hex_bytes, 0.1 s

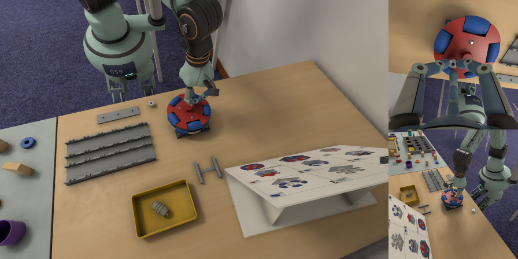R 16 469 394, 0 100 0, -100 0 2, 15, tips 0 -17 146, 13 8 145, -13 8 145. Base. Camera 572, 2 86 50, 100 -3 0

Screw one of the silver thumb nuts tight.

8008008008007F5520DFC800800800800800800800800800800800800
